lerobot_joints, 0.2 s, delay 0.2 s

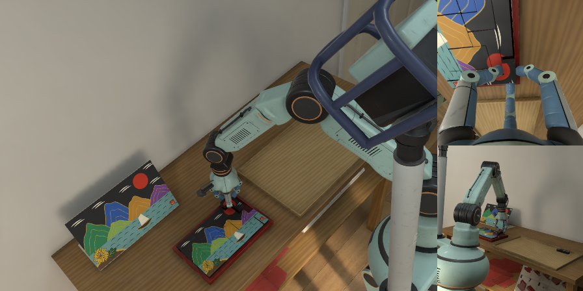R joints -26 40 91 -5 42 65, 478 245 51, 0 0 -100, 82 -57 0, 26, tips 0 -21 147, 17 10 146, -19 12 147. Torso joints 278. Base. Camera -226 748 1221, 56 -40 -73, -69 -71 -13
{"j1.pos": -26.2, "j2.pos": 39.8, "j3.pos": 90.9, "j4.pos": -5.2, "j5.pos": 42.5, "j6.pos": 64.9, "grip.pos": 18, "thumb_x.pos": 0.0, "thumb_y.pos": -21.0, "thumb_z.pos": 146.5, "index_x.pos": 16.6, "index_y.pos": 9.8, "index_z.pos": 146.4, "middle_x.pos": -19.4, "middle_y.pos": 11.7, "middle_z.pos": 146.6, "t1.pos": 277.6, "forward.pos": 0.0, "left.pos": 0.0, "turn_left.pos": 0.0}

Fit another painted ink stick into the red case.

{"j1.pos": -26.3, "j2.pos": 40.9, "j3.pos": 90.3, "j4.pos": -5.7, "j5.pos": 42.6, "j6.pos": 65.8, "grip.pos": 8, "thumb_x.pos": 0.0, "thumb_y.pos": -18.0, "thumb_z.pos": 145.8, "index_x.pos": 14.3, "index_y.pos": 7.8, "index_z.pos": 145.0, "middle_x.pos": -16.8, "middle_y.pos": 10.0, "middle_z.pos": 145.6, "t1.pos": 277.6, "forward.pos": 0.0, "left.pos": -0.2, "turn_left.pos": 0.0}
